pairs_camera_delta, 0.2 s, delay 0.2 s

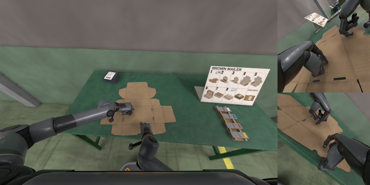R 31 275 636, 0 60 80, -1 -80 60, 21, tips 18 21 107, 26 72 109, 6 43 75, -13 40 67. L -63 162 723, 24 57 79, -90 42 -3, 0, tips 23 -44 81, 23 -40 120, 6 -44 75, -13 -40 67. Base. Head 0 49. Camera 667, 0 -66 -75

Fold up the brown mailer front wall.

R: position x=+1 y=+4 z=+4 rotation rx=+0.0 ry=+0.0 rz=+0.1 grip=+1 thumb thumb_x=+0 thumb_y=-1 thumb_z=+0 index index_x=+0 index_y=+0 index_z=+0 middle middle_x=+0 middle_y=+0 middle_z=+0 ring ring_x=+0 ring_y=+0 ring_z=+0 | L: position x=+0 y=+3 z=+2 rotation rx=-0.1 ry=-0.1 rz=+0.1 thumb thumb_x=+0 thumb_y=+0 thumb_z=+0 index index_x=+0 index_y=-1 index_z=+1 middle middle_x=+0 middle_y=+0 middle_z=+0 ring ring_x=+0 ring_y=+0 ring_z=+0 | base forward=+0 left=+0 turn_left=+0.0 | head pan=-0.2 tilt=+0.1
